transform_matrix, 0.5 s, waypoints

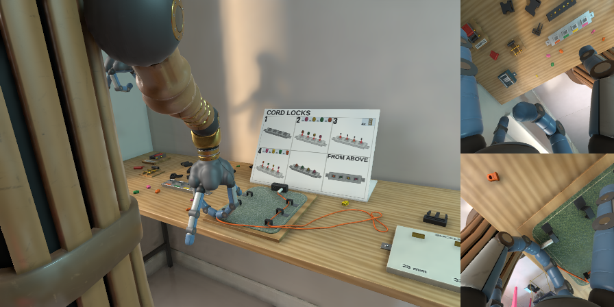R 349 -100 24, 5 -1 -100, -15 -99 0, 0, tips 0 -7 163, 137 0 165, -1 9 164, -132 0 168. L 578 342 344, 0 0 -100, 0 -100 0, 195, tips 0 110 179, 144 0 159, 0 -110 179, 26 0 114. Base. Camera -325 -431 419, 89 36 -27, 36 -93 -8
right matrix: 0.988 -0.146 0.053 0.349 -0.146 -0.989 -0.005 -0.100 0.053 -0.003 -0.999 0.024; gripper: 0.000; thumb: 0.000 -0.007 0.163; index: 0.137 0.000 0.165; middle: -0.001 0.009 0.164; ring: -0.132 0.000 0.168
left matrix: 1.000 0.000 -0.002 0.578 0.000 -1.000 -0.001 0.342 -0.002 0.001 -1.000 0.344; gripper: 0.195; thumb: 0.000 0.110 0.179; index: 0.144 0.000 0.159; middle: 0.000 -0.110 0.179; ring: 0.026 0.000 0.114
base: 0.000 0.000 0.000

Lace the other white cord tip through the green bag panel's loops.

right matrix: 0.988 -0.146 0.053 0.350 -0.146 -0.989 -0.005 -0.100 0.054 -0.002 -0.999 0.026; thumb: 0.000 -0.005 0.162; index: 0.138 0.000 0.165; middle: 0.000 0.004 0.161; ring: -0.132 0.000 0.169
left matrix: 1.000 0.000 -0.001 0.578 0.000 -1.000 -0.001 0.342 -0.001 0.001 -1.000 0.343; index: 0.146 0.000 0.158
